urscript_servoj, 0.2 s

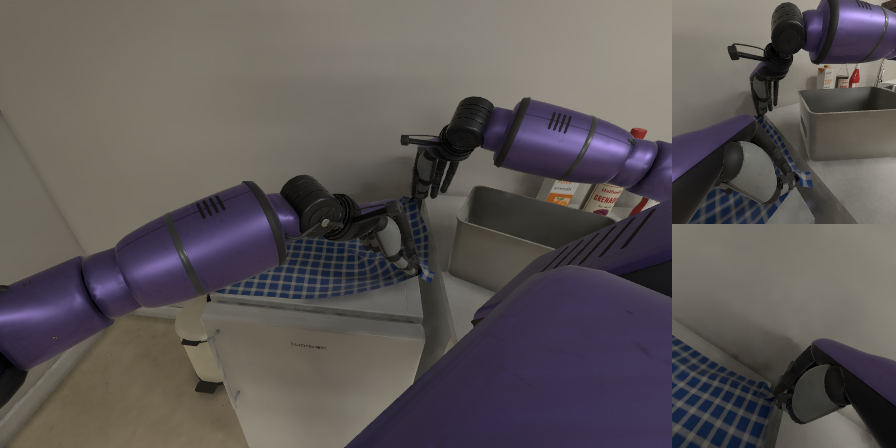R joints -54 84 64 119 51 -77 72, 643 -801 129, 12 -2 -99, 70 -70 10, 0, tips 25 82 214, 37 96 219, 7 94 217, -22 93 213, -48 96 191. L joints 84 -18 -86 78 -107 43 -128, 449 -537 110, -41 -36 -84, -56 83 -8, 0, tips 27 -70 216, 29 -95 218, 12 -79 110, -18 -75 98, -39 -73 89. Torso joints 399. Head -38 34. Camera 130 -55 603, 65 -51 -57, -61 -79 1
servoj([-0.9432, 1.4633, 1.1216, 2.0728, 0.8856, -1.3412, 1.2576]) # right
rq_move(255) # right
set_thumb([0.025, 0.082, 0.214]) # right
set_index([0.037, 0.096, 0.219]) # right
set_middle([0.007, 0.094, 0.217]) # right
set_ring([-0.022, 0.093, 0.213]) # right
set_little([-0.048, 0.096, 0.191]) # right
servoj([1.4746, -0.3094, -1.5027, 1.3653, -1.8754, 0.7589, -2.2413]) # left
rq_move(255) # left
set_thumb([0.027, -0.070, 0.216]) # left
set_index([0.029, -0.095, 0.218]) # left
set_middle([0.012, -0.079, 0.110]) # left
set_ring([-0.018, -0.075, 0.098]) # left
set_little([-0.039, -0.073, 0.089]) # left
set_torso([0.399])
set_head([-0.6615, 0.5930])

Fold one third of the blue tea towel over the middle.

servoj([-0.8710, 1.4599, 1.0506, 2.0719, 0.8812, -1.3482, 1.2515]) # right
rq_move(254) # right
set_thumb([0.029, 0.100, 0.206]) # right
set_index([0.036, 0.082, 0.214]) # right
set_middle([0.007, 0.090, 0.215]) # right
set_ring([-0.022, 0.094, 0.213]) # right
set_little([-0.048, 0.097, 0.191]) # right
servoj([1.4896, -0.3076, -1.5234, 1.3660, -1.8590, 0.7372, -2.2316]) # left
set_thumb([0.029, -0.096, 0.206]) # left
set_index([0.033, -0.070, 0.208]) # left
set_ring([-0.018, -0.076, 0.097]) # left
set_little([-0.038, -0.073, 0.089]) # left
set_torso([0.408])
set_head([-0.6611, 0.5900])
